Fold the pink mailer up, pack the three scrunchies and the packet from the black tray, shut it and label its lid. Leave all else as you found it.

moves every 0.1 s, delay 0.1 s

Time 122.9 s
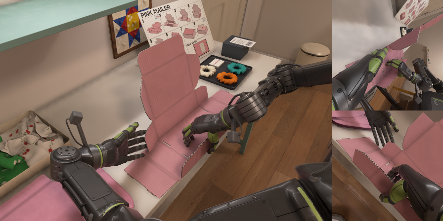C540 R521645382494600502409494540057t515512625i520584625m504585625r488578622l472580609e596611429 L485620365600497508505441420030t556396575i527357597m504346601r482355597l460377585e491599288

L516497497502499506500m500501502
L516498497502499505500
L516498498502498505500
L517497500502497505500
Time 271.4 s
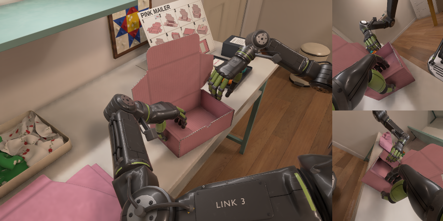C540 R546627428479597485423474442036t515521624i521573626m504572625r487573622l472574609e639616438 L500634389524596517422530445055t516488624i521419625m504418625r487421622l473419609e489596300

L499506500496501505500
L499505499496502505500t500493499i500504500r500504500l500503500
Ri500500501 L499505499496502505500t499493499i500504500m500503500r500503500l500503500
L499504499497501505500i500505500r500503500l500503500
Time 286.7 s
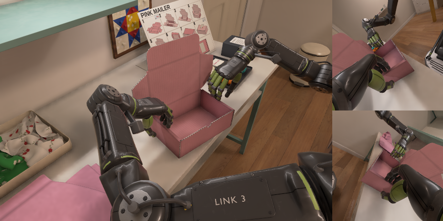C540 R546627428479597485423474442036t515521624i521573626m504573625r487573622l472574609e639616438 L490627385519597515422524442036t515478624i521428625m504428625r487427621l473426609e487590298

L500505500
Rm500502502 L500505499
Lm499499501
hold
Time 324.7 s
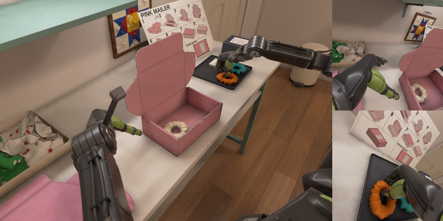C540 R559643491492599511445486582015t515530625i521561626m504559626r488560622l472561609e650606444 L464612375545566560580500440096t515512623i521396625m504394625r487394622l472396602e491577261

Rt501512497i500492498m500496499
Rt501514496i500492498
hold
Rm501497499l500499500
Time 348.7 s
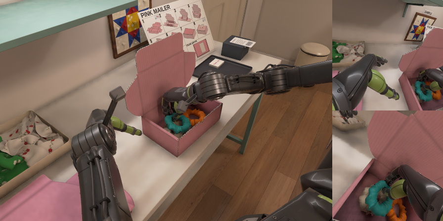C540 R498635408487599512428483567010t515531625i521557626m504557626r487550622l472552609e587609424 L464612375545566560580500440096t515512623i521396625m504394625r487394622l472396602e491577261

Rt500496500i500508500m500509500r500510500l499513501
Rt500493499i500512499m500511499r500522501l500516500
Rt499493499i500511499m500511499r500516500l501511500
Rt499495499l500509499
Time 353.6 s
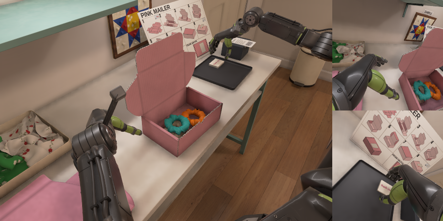C540 R557628512496600503421496561060t515509624i521584625m504585625r487585621l472587609e639592453 L464612375545567560580500440096t515512623i521396625m504394625r487394622l472396602e491577261

R500513519500499499500t500499500i500501500
R500512512500499499500
R501512505
R501513501
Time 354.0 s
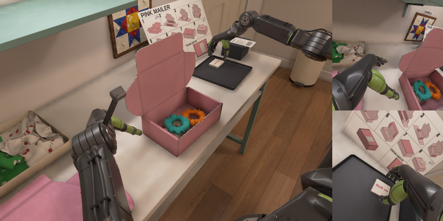C540 R557634521498600501420497560062t515508624i521585625m504585625r487586621l472588609e631591453 L464612375545567560580500440096t515512623i521396625m504394625r487394622l472396602e492577261

R501514499
R501515499
R501513500
R501509499
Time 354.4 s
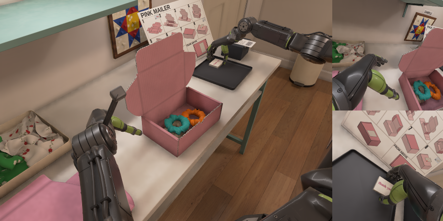C540 R557642521498600502420497560062t515508624i521585625m504585625r487586621l472588609e630594452 L464612375545567560580500440096t515512623i521396625m504394625r487394622l472396602e492577261

R500504499
hold
hold
hold
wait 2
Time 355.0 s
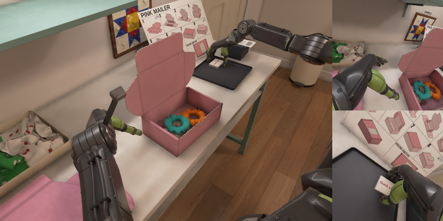C540 R557643521498600502420498560063t515508624i521585625m504585625r487586621l472588609e629594452 L464612375545566560580500440096t515512623i521396625m504394625r487394622l472396602e492577261

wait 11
Rt501501500
hold
hold
hold
hold
hold
Rt501500501
hold
hold
hold
hold
hold
Rt502500499
hold
hold
R500501499498500498500t501502500i500499500m500499500r500499500l500499500
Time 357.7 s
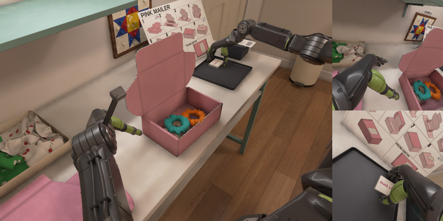C540 R557643521498600502420498560063t515508624i521585625m504585625r487586621l472588609e629594452 L464612375545566560580500440096t515512623i521396625m504394625r487394622l472396602e492577261

R500501499497500496500t500507500i500493500m500494500r500494500l500494500
R499500499498500497500t500503500i500498500m500499500l500494500
Rt499507500i500497500m500499500r500495500l500495500
Rt500510499i500495500m500498500r500496500l500497500
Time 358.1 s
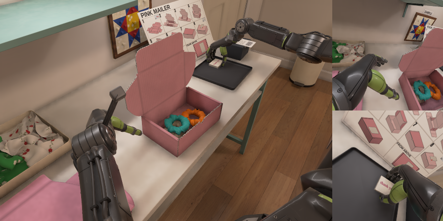C540 R557643521502600499420502560055t516512624i521582625m504582625r487581621l472582609e626593452 L464612375545566560580500440096t515512623i521396625m504394625r487394622l472396602e492577261

Rt500512499i500493500m500497500
Rt500510499i500492500m501496500r500496500l500497500
Rt500508499i500492500m500496500r500498500l500496500
Rt500509499i500492499m500496500
Ri500492499r500498500l500497500
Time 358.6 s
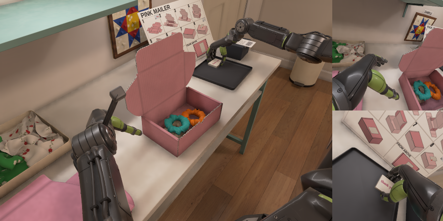C540 R557643521502600499420502560046t516519624i521580625m504580625r487578622l472578609e626593452 L464612375545566560580500440096t515512623i521396625m504394625r487394622l472396602e492577261

Rt500510499
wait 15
R502497499
R503492498
R502488499
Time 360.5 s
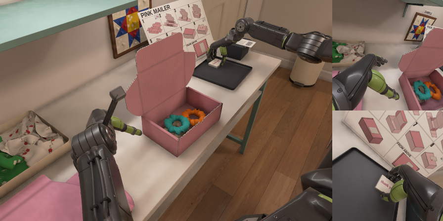C540 R557643521502600498420503560046t516518624i521579625m504579625r487578622l472575609e626593452 L464612375545566560580500440096t515512623i521396625m504394625r487394622l472396602e492577261

R502486499
R501486499
R501488498
R500492498
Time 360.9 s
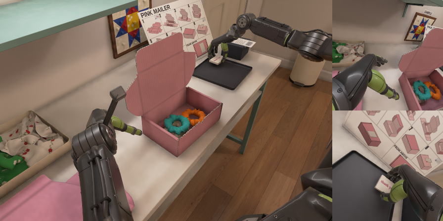C540 R558638520502600498420503560046t516518624i521579625m504579625r487578622l472575609e628592453 L464612375545566560580500440096t515512623i521396625m504394625r487394622l472396602e492577261

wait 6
R500499499
hold
hold
hold
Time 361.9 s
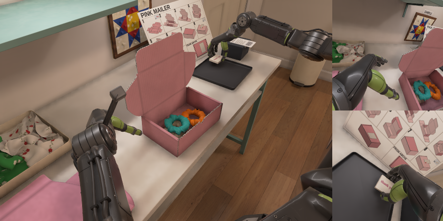C540 R557637520502600498420503560046t516518624i521579625m504579625r487578622l472575609e628591453 L464612375545567560580500440096t515512623i521396625m504394625r487394622l472396602e492577261

hold
R500492491
R498485483
R497479475
R495476468500500501500e519496501
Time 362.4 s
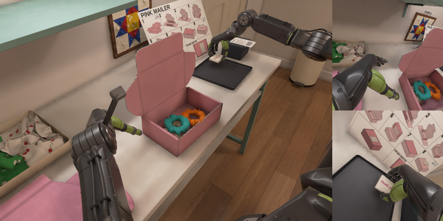C540 R556633516502600499420502560046t516518624i521579625m504579625r487578622l472575609e631591453 L464612375545566560580500440096t515512623i521396625m504394625r487394622l472396602e492577261

R495476464
R495478462500500501500
R494482459500500501500
R494484458501501501500
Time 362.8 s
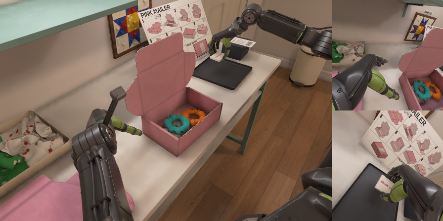C540 R554624500501600500420501560046t516518624i521579625m504579625r487577622l472575609e639590453 L464612375545566560580500440096t515512623i521396625m504394625r487394622l472396602e492577261

R495487455
R496489453
R495491449
R493492447
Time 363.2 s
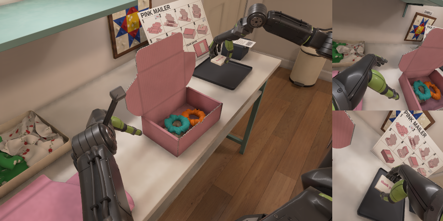C540 R551618481500600501421499561046t516518624i521579625m504579625r487577622l472575609e643591452 L464612375545566560580500440096t515512623i521396625m504394625r487394622l472396602e492577261

R492493446499500500500
R491494449
R490496452
R488497455
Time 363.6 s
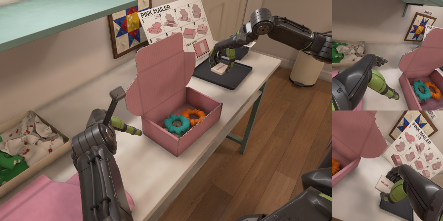C540 R547616458500600501421499562046t516518624i521579625m504579625r487577622l472575609e640593452 L464612375545566560580500440096t515512623i521396625m504394625r487394622l472396602e492577261

R483498458e469506497
R478499461
R474500464499499500500
R473500466
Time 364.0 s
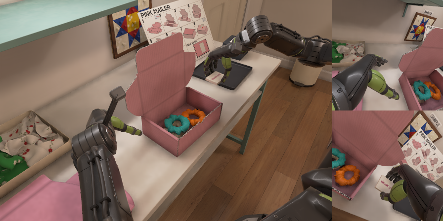C540 R539616440500600500421500561045t516518624i521579625m504579625r487577622l472575609e627597450 L464612375545566560580500440096t515512623i521396625m504394625r487394622l472396602e491577261

R474500469500499500500
R476501470
R476505471
R476508473
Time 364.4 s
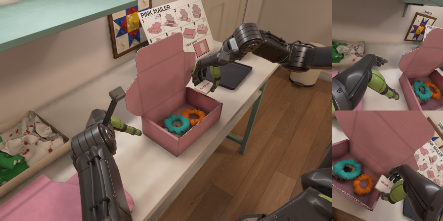C540 R529617428500600500420500560045t516518624i521579625m504579625r487577622l472575609e611599446 L464612375545566560580500440096t515512623i521396625m504394625r487394622l472396602e492577261

R481512478
R486514484e486504491
R493517492
R498519497
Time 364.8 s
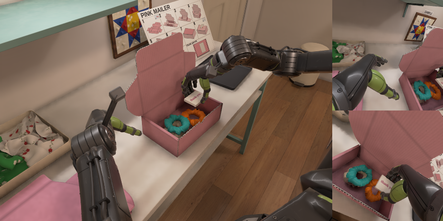C540 R519622419500600500420500560045t516518624i521579625m504579625r487577622l472575609e601602440 L464612375545566560580500440096t515512623i521396625m504394625r487394622l472396602e492577261

R501523499
R501525500
R502523500
R503518500t500508499i500495500
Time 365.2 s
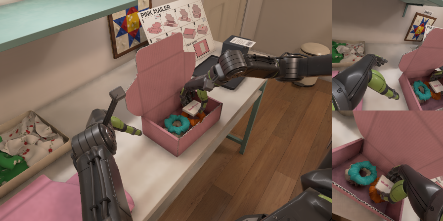C540 R519633418500600500420500560045t516518624i521579625m504579625r487577622l472575609e603606438 L464612375545566560580500440096t515512623i521396625m504394625r487394622l472396602e491577261

R502509500t500503500i500498500m500499500r500499500
Rt500499500i500501500m500501500r500501500l500501500
Rt500497500i500503500m500504500r500504500l500504500
Rt500495500i500505500m500506500r500506500l500506500
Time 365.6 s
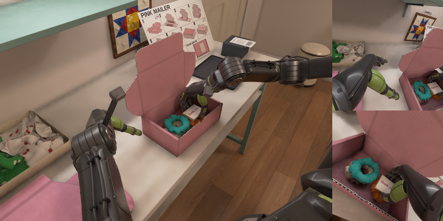C540 R519637418500600500420500560048t515517625i521580625m504580625r487578622l472575609e605608438 L464612375545566560580500440096t515512623i521396625m504394625r487394622l472396602e492577261

Rt500492500i500506500m500506500r500506500l500511500
Rt500494500i500502500m500502500
hold
hold
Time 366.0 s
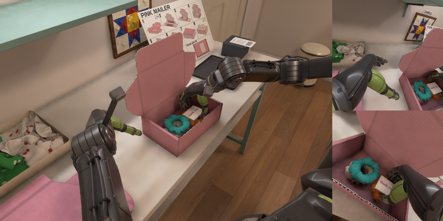C540 R519637418500600500420500560060t515509625i521585625m504585625r487584622l472587609e605608438 L464612375545566560580500440096t515512623i521396625m504394625r487394622l472396602e492577261

hold
hold
hold
R502499501
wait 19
R500491500
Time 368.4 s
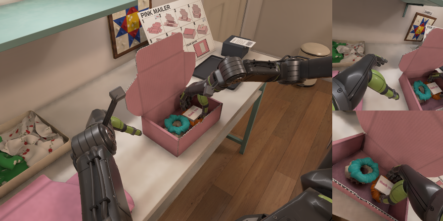C540 R519637418500600500420500560060t515509625i521584625m504585625r487585622l472587609e605608438 L464612375545566560580500440096t515512623i521396625m504394625r487394622l472396602e491577261

R500481500t500499500i500501500r500501500
R500473501501500501500m500501500
R502469503t500498500i500502500r500502500l501501500
R506470506498500503500i500501500e501488509
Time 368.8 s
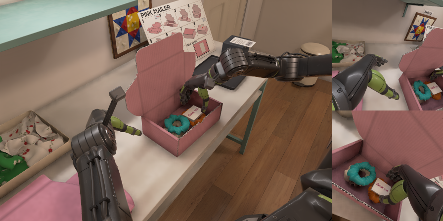C540 R519630418499600500420499560061t515509625i521585625m504585625r487585622l472587609e603606438 L464612375545566560580500440096t515512623i521396625m504394625r487394622l472396602e491577261

R511474509494501505500t500497500i500502500m500503500r500503500l501501500
R522479518490502507500t500498500l500502500
R532482527487502508500t500497500i500503500m500503500r500503500l500503499
R537484533486503509500
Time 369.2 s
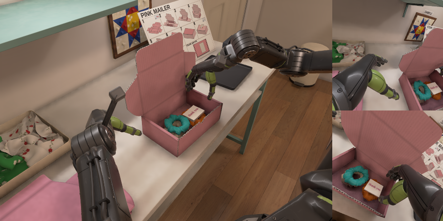C540 R525618424491599490422499562066t515506625i521587625m504588625r487588622l473590609e609603443 L464612375545566560580500440096t515512623i521396625m504394625r487394622l472396602e491577261

R537485536487503510500t500496500i500504500m500503500r500503500l500504499
R532487538488503510500e559493508
R527488539488504510500t500496500i500504500m500504500r500504500l499504498
R523490540487504511500
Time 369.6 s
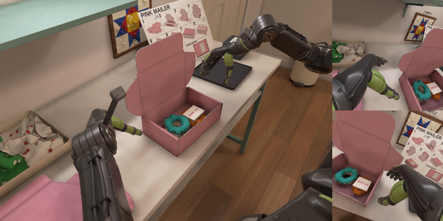C540 R539612439476593473424500566074t515502625i521591625m504591625r487591622l473593608e634602448 L464612375545566560580500440096t515512623i521396625m504394625r487394622l472396602e492577261

R521492538488504511500t500496500i500504500m500505500r500504500l500504499 L501499501499500501500
R516492528489504510500l500501500 L503498505496500503500
R508492518489504510500t500496500i500504500m500504500r500504500l501502500 L506497509493501505500
R491492512490504510500l500502499 L507497510491501506500
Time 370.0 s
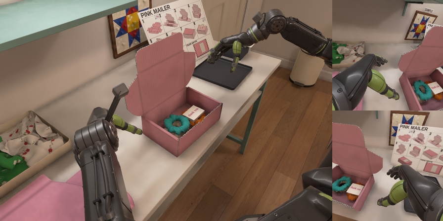C540 R546608452460582459428500570083t515498625i521596626m504596625r487596622l472596607e652599447 L464612376543570557580500439096t515512623i521396625m504394625r487394622l472396602e491577262

R476493510491504509500t500497500i500503500m500503500r500504500l500503498 L507497510491501507500
R471494509493504507500 L507496510492501507500
R474496507495503505500 L507496509492501506500e494493513
R485497503 L505497505495500504500
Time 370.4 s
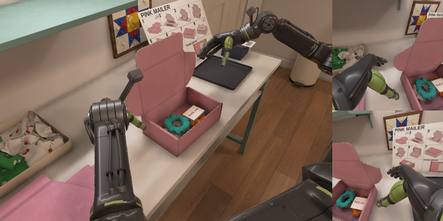C540 R535605457448571452432501574090t515494625i521599625m504599625r487600622l473596606e647603446 L467611380537580547579500438096t515512623i521396625m504394625r487394622l472396602e488576268

L503497501
hold
hold
R501499500
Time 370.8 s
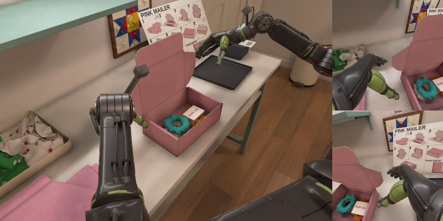C540 R533605457447570451433501574090t515494625i521599625m504599625r487600622l473596606e643604446 L468611381535583544579500438096t515512623i521396625m504394625r487394622l472396602e487574270

hold
hold
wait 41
R496501495 L505500506500499500500
R491502491 L510501511500498500500
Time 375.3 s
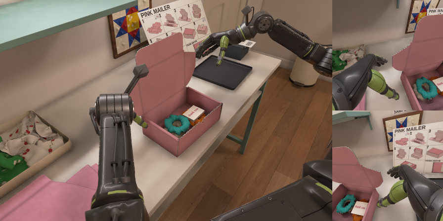C540 R533605457447570452433501574090t515494625i521599625m504599625r487600622l473596606e643604446 L468611381535583544579500438096t515512623i521396625m504394625r487394622l472396602e487574270

R489501488 L515500512
R491499487 L515498510
R497498487500501501500 L513498505500499500500
R502497489500502501500 L511498501
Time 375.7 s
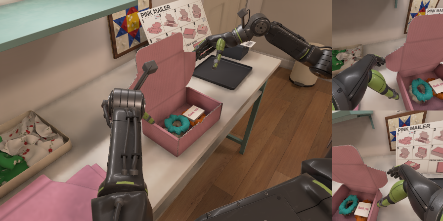C540 R529606453447570451433501574090t515494625i521599625m504599625r487600622l473596606e639605446 L472611385534583545580500440096t515512623i521396625m504394625r487394622l472396602e486575273

R506497489500503500500 L511498497500498500500
R507498487500504500500 L510498495500497500500
R506498486500505500500 L512498495500496500500
R505498485500505500500 L514497496500496500500
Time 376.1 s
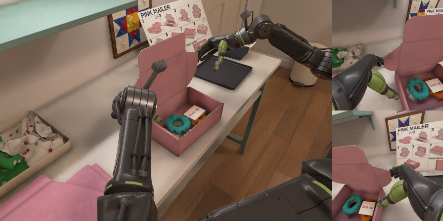C540 R530605448445569454436500577090t515494625i521600625m504599625r487600622l473596606e641607445 L477611385532583546582500442096t515512623i521396625m504394625r487394622l472396602e487575272

R504497485500505500500 L515497498500495501500
R503497484500505500500 L516498499500495501500i501498499
R501498484500505500500 L516499500500495500500
R499499485500505500500 L515499501500495500500i501497499
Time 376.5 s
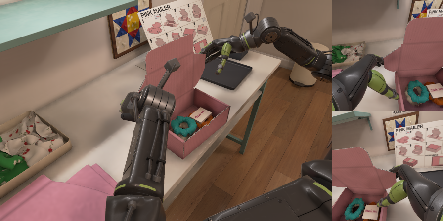C540 R531604442441569459443500582090t515494625i521600625m504599625r487600622l473596606e642609443 L483610384528583548586501449096t515512623i521396625m504394625r487394622l472396602e487576271

R498499485500505500500 L515499504500495500500
R497498486500504500500 L515499506500496500500i500495498
R496498486500504500500l500502499 L515498507500496500500
R495498487500505500500 L514498507500495500500e496500515
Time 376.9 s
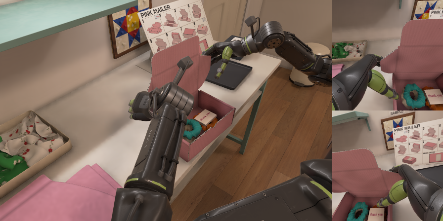C540 R530604436438569463449500586090t515494625i521600625m504599625r487600622l473596606e638612441 L489610386525583550589501455096t515512623i522393624m504394625r487394622l472396602e486578275

R494500488500505500500l499503499 L512498507500495500500i500498499
R493500490500504500500 L511498507499496500500
R494498492500503500500l499504498 L509498508500497500500
R495498493500503500500l500503498e489500499 L507499508500497500500
